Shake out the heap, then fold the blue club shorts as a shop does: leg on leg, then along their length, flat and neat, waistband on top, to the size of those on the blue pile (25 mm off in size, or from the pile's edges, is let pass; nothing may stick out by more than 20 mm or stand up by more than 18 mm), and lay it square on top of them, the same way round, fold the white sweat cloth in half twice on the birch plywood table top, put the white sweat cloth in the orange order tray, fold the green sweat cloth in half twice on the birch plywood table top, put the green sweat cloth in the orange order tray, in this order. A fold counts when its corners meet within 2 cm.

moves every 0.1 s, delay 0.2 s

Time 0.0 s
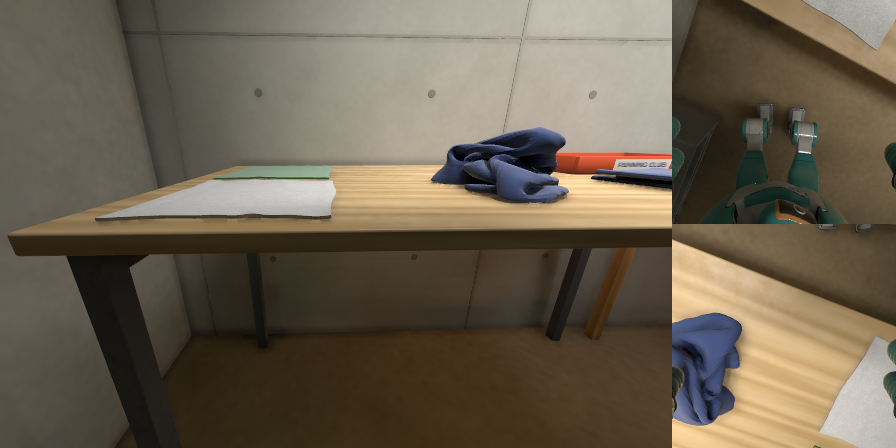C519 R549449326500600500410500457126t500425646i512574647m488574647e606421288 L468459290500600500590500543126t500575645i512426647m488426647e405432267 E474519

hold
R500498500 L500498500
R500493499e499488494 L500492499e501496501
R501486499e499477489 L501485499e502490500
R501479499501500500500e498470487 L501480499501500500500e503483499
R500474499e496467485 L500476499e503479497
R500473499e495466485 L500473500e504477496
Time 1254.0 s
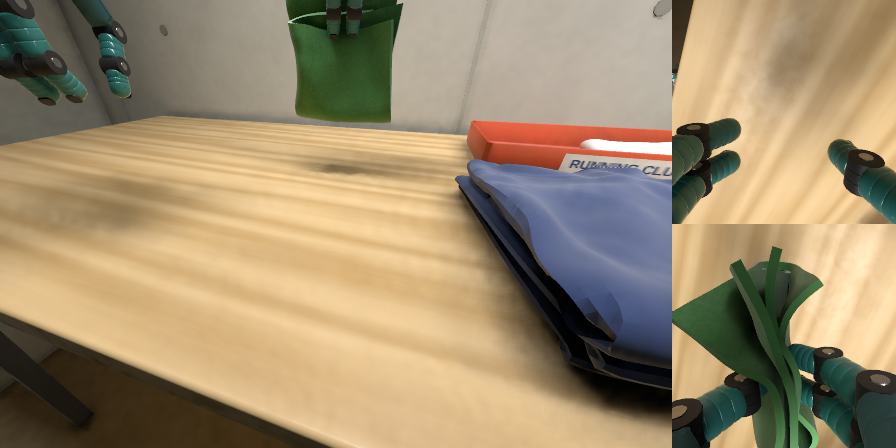C532 R502490346500600505502505400004t500488645i512509648m488509648e560434296 L442504316507600495495506600056t500537645i512464647m488464647e380447273 E500532

hold
hold
R507499503500497500500
R514499505500494500500
R522499508500491500500
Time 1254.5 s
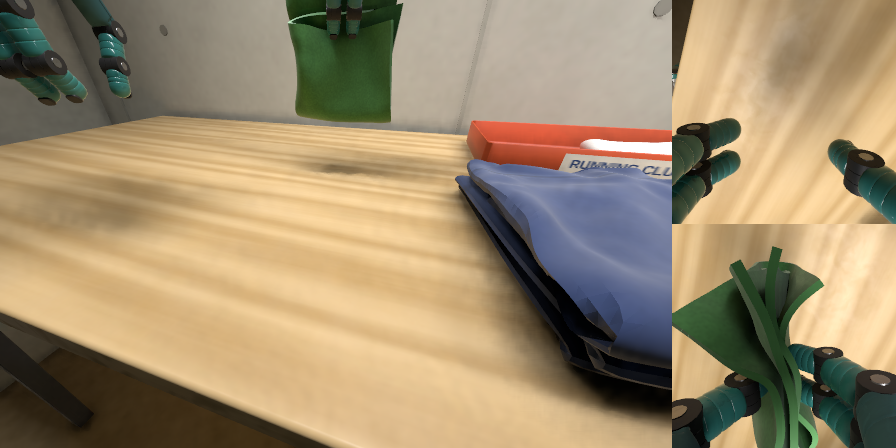C532 R504489347500600505504505400004t500488645i512509648m488509648e561434296 L442504316507600495495506600056t500537645i512464647m488464647e380447273 E500532

R527498510499489500500
R531497511499487500500
R534497512500486500500
R535499512500486499500
R535499511500486499500
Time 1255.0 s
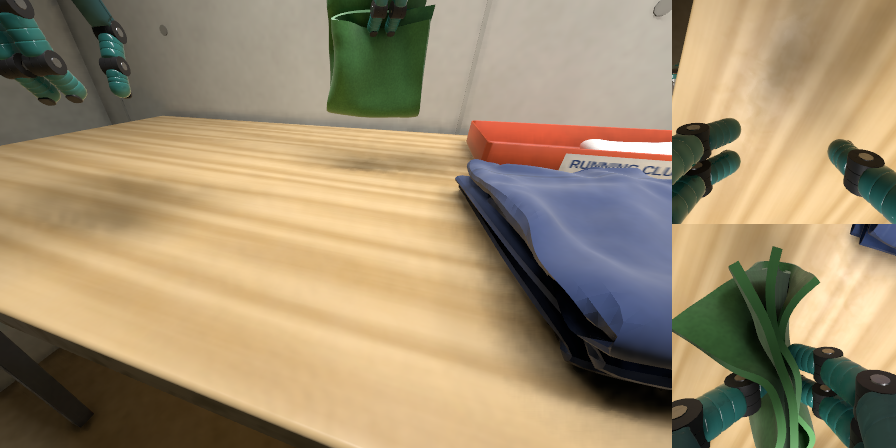C532 R518488351499600504524504403004t500488645i512509648m488509648e571435295 L442504316507600495495506600056t500537645i512464647m488464647e380447273 E500532

R535499511500486500500
R535499510499486500500
R535500510499485499500
R535500510500484499500
R535500509500484500500
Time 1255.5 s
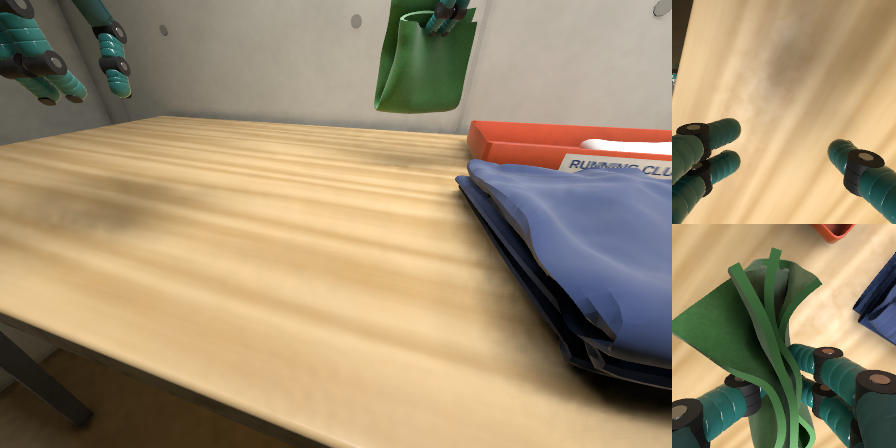C532 R538488357499600503549503413004t500488645i512509648m488509648e580437294 L442504316507600495495506600056t500537645i512464647m488464647e380447273 E500532

R536500508500484499500
R536501508500483499500
R535502508499483499500
R535502507499483499500
R535502507500483499500
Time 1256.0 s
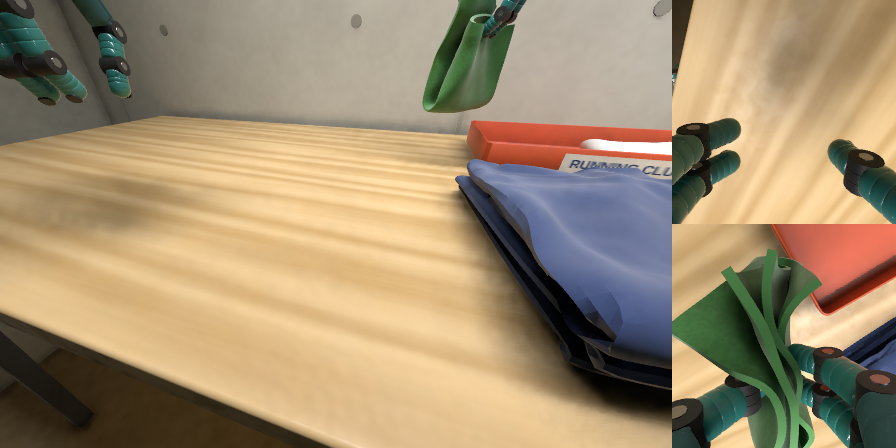C532 R559489362499600501575502434003t500488645i512509648m488509648e587440292 L442504316507600495495506600056t500537645i512464647m488464647e380447273 E500532

R536503506500483499500
R536503505500484499500
R533502505500485499500
R528502505499487499500
R521502503499490499500
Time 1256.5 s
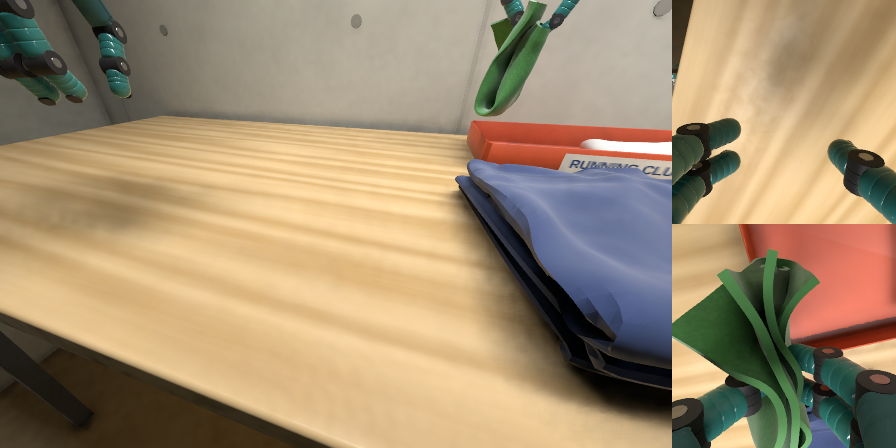C532 R578490365500600501591501458003t500488645i512509648m488509648e590442291 L442504316507600495495506600056t500537645i512464647m488464647e380447273 E500532

R514502502500493499500
R508500501
R502500500500499500500
R500500500500499500500
hold
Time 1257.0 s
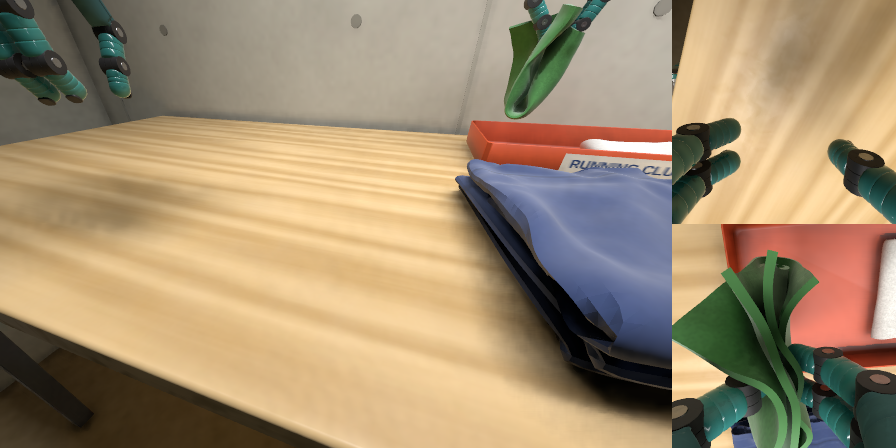C532 R583491365500600500594500466003t500488645i512509648m488509648e590443292 L442504316507600495495506600056t500537645i512464647m488464647e380447273 E500532

hold
hold
hold
hold
hold
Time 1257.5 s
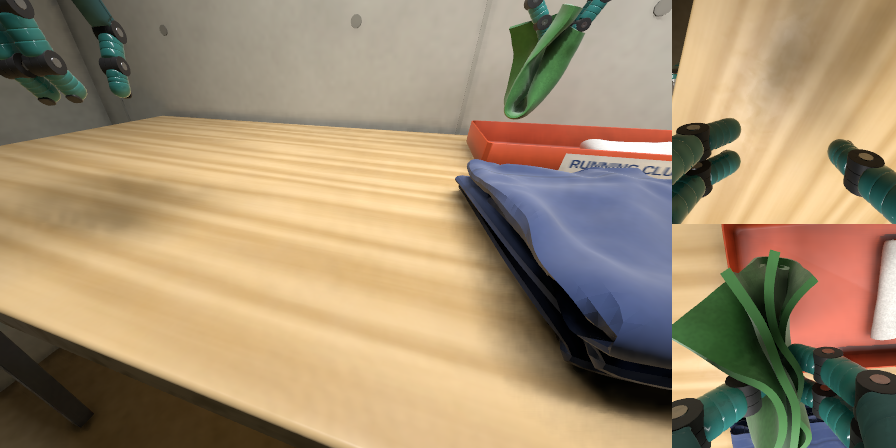C532 R583491365500600500594500467003t500488645i512509648m488509648e590443292 L442504316507600495495506600056t500537645i512464647m488464647e380447273 E500532

hold
hold
hold
hold
hold
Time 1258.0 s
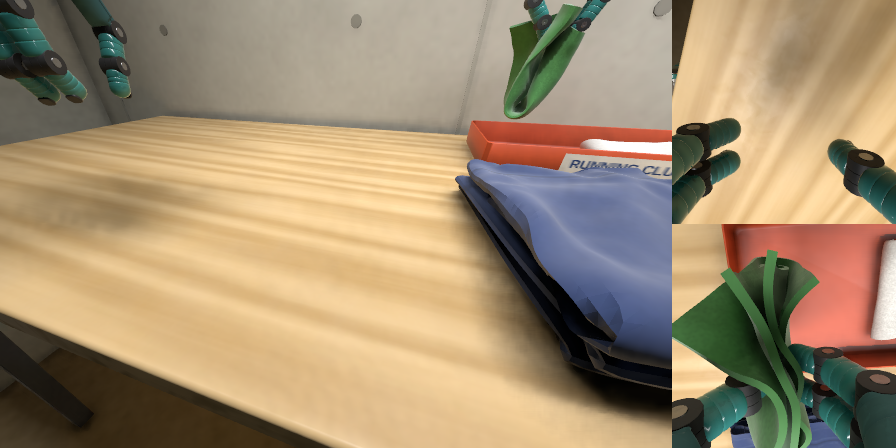C532 R583491365500600500594500467003t500488645i512509648m488509648e590443292 L442504316507600495495506600056t500537645i512464647m488464647e380447273 E500532

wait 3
R499500500
R498502502
R498504503
R498505503500499501500
R498505502
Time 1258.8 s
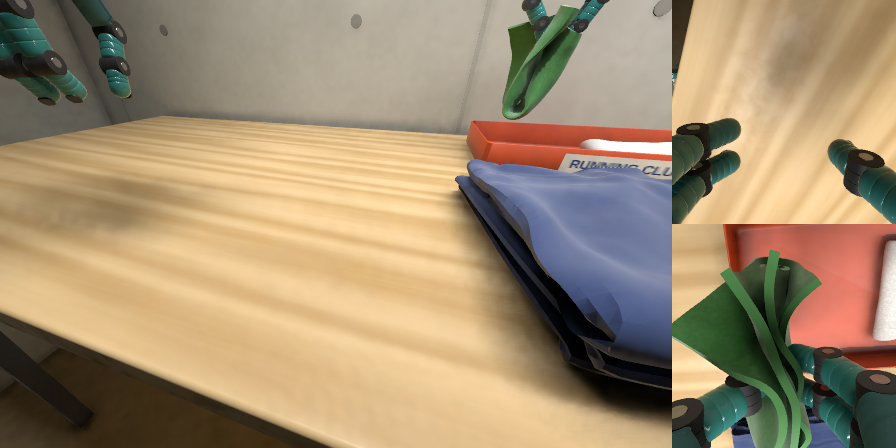C532 R582492366500600500594500467003t500488645i512509648m488509648e589444292 L442504316507600495495506600056t500537645i512464647m488464647e380447273 E500532

R498505502501500501500
R498505502
R499505502
R498505503
R498505503500499501500
